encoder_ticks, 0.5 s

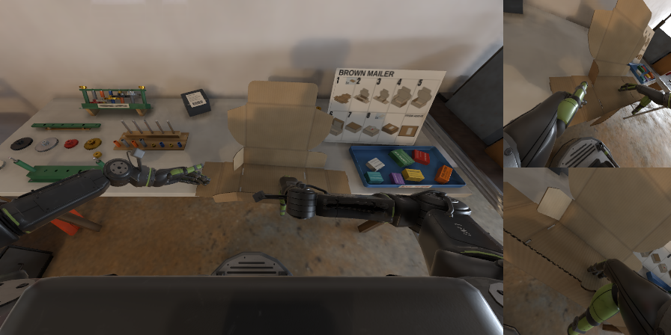R joints 46 40 -85 129 12 -92 90, 361 -110 722, -1 0 -100, 100 -9 -1, 96, tips 15 -12 123, 21 105 124, 4 108 125, -13 107 122, -28 103 103. L joints 31 70 -57 105 124 -43 12, 358 182 785, -46 -77 -44, -88 32 35, 0, tips 56 -104 74, 21 -106 124, 4 -106 125, -13 -107 122, -29 -104 102. Torso joints 339. Base. Head 0 55. Camera 91 2 1297, 57 0 -82, 0 -100 0
2572,2505,1078,3515,2189,996,3077,96,15,-12,123,21,105,124,4,108,125,-13,107,122,-28,103,103,2399,2839,1398,3244,3457,1555,2182,0,56,-104,74,21,-106,124,4,-106,125,-13,-107,122,-29,-104,102,339,0,0,2048,2049,2674

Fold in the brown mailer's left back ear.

2570,2506,1080,3501,2217,1011,3070,90,15,-12,124,21,105,125,4,99,127,-13,107,122,-28,105,102,2166,2988,1432,3435,3601,1822,1948,1,56,-104,74,21,-105,124,4,-106,125,-13,-106,122,-29,-104,103,339,0,0,2048,2048,2673
